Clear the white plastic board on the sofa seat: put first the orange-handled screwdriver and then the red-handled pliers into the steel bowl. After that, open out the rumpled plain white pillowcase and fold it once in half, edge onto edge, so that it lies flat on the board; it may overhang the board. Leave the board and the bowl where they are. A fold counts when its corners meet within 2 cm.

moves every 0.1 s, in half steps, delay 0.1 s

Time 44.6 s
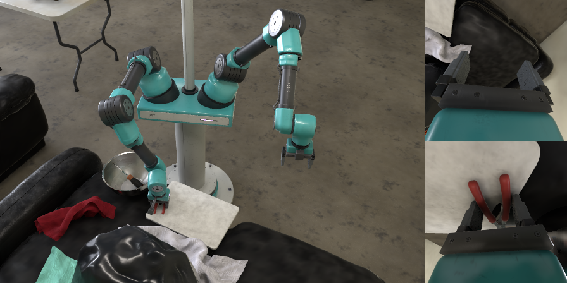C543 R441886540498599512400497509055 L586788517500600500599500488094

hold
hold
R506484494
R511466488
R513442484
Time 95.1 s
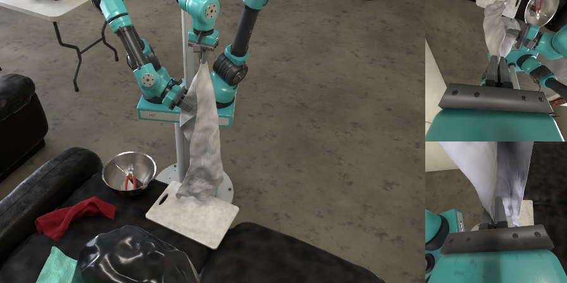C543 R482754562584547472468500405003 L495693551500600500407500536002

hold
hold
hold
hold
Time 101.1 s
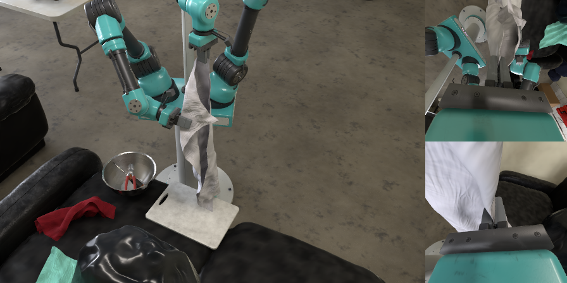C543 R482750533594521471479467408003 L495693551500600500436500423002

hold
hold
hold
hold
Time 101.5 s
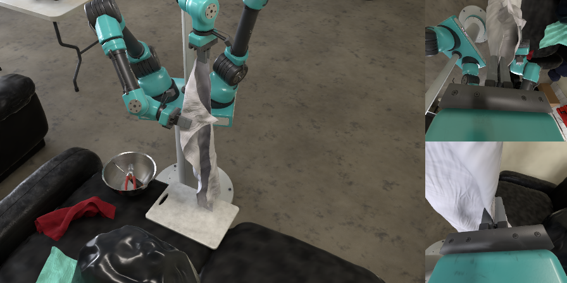C543 R482750533594521471479467408003 L495693551500600500436500423002

hold
hold
hold
hold
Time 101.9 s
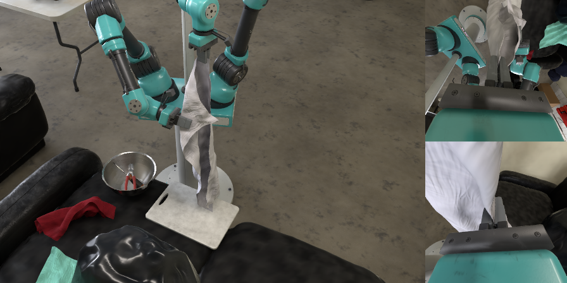C543 R482750533594521471479467408003 L495693551500600500436500423002

hold
hold
hold
hold
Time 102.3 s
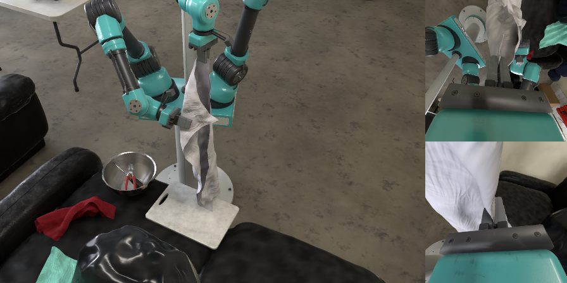C543 R482750533594521471479467408003 L495693551500600500436500423002

hold
hold
hold
hold
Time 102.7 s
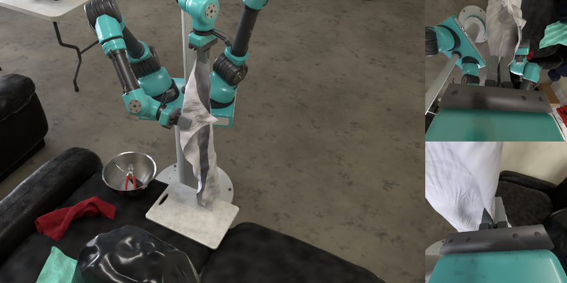C543 R482750533594521471479467408003 L495693551500600500436500423002

hold
hold
hold
hold
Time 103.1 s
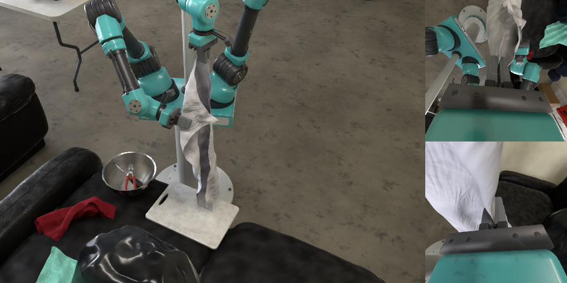C543 R482750533594521471479467408003 L495693551500600500436500423002

hold
hold
hold
hold
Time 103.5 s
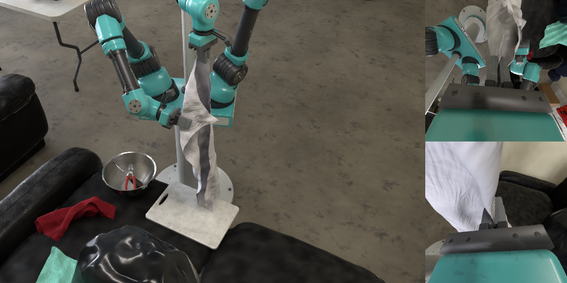C543 R482750533594521471479467408003 L495693551500600500436500423002

hold
hold
hold
hold
hold
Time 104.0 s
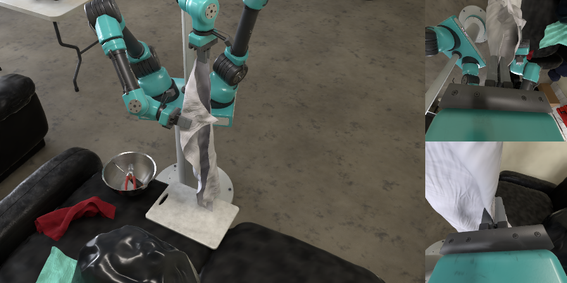C543 R482750533594521471479467408003 L495693551500600500436500423002

hold
hold
hold
hold
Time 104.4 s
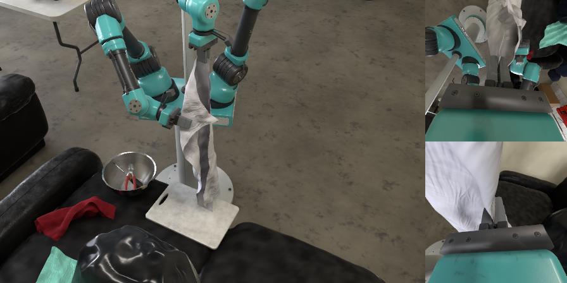C543 R482750533594521471479467408003 L495693551500600500436500423002

hold
hold
R507502503503488501500 L500500500500504500500
R513504508507478500500 L500500500500512500500
R518506509510470501500 L500500500500516500500
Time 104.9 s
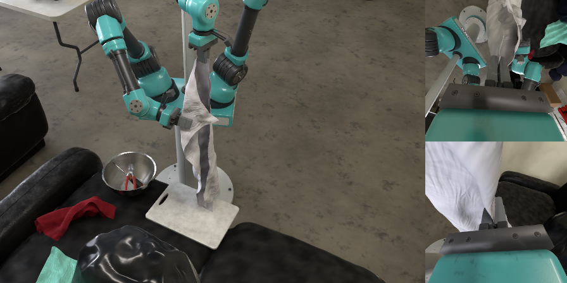C543 R484751534596521480487469406003 L495693551500600500433500426002

R519506511512466499500 L500498500500518500500
R520506513512466499500 L500500500500520500500
R518506512510468501510 L500500500501518502500
R514506510510472501505 L500500500501516502500
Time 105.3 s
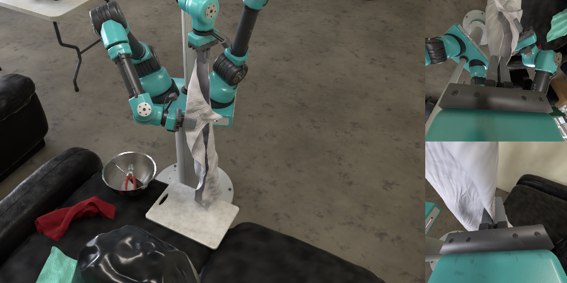C543 R488752537597522505511477403003 L494693551500600500423500436002

R510504508508478502519 L500500500500512500500
R503502505503488501500
R498500501502494499516 L500498500500502500500
R492498498
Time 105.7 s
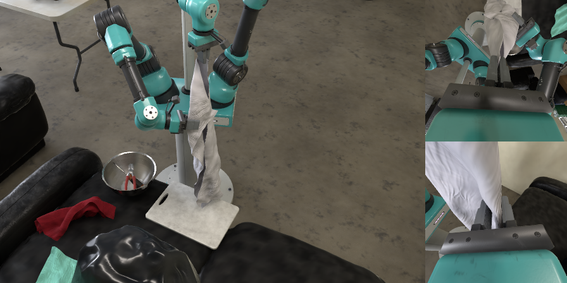C543 R489752538596522517522481404030 L494693551500600500420500440002

R488496496500500500512
R473492496
R457490493501502502513
R437486489504506509500 L500500500
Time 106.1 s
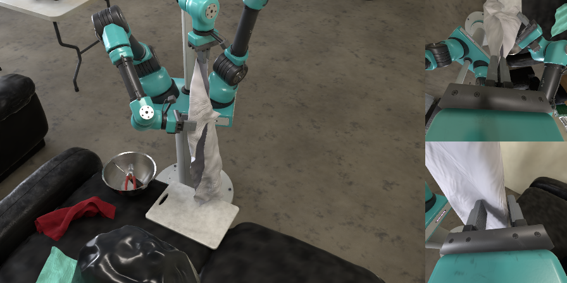C543 R483751537596522517521481404051 L494693551500600500420500440002

R425484488509512518507
R418482489516518528500
R418482489518522534500
R434484491515520531500
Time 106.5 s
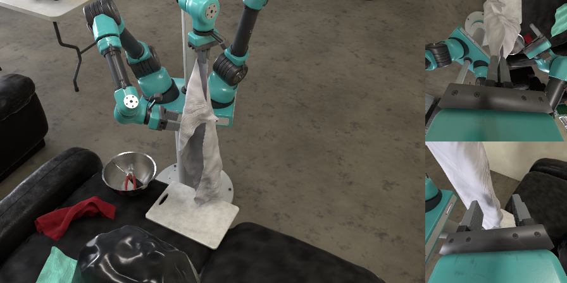C543 R466747534592538508511494401058 L494693551500600500420500440002

R455490494512514521500
R477496498505506511500
R493500500502502503503
hold
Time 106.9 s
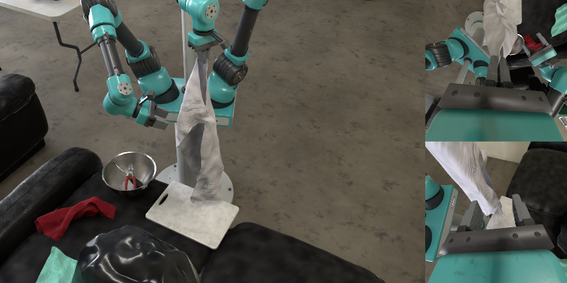C543 R460746534588547505505500400060 L494693551500600500420500440002

hold
hold
hold
hold
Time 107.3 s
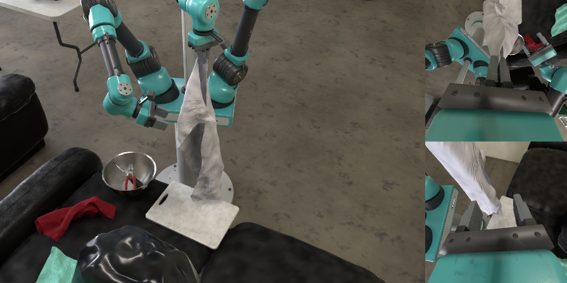C543 R460746534588547505505500400061 L494693551500600500420500440002

hold
hold
hold
hold
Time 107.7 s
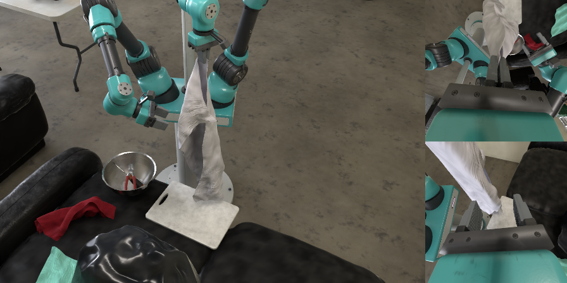C543 R460746534588547505505500400061 L494693551500600500420500440002

hold
hold
hold
hold
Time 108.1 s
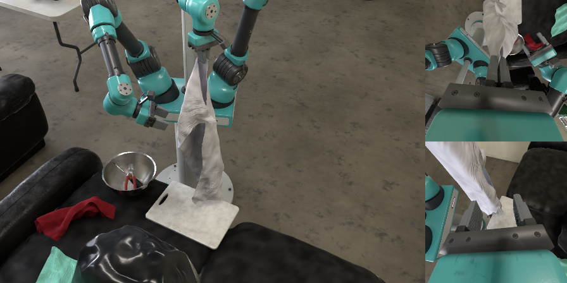C543 R460746534588547505505500400061 L494693551500600500420500440002

hold
hold
hold
hold
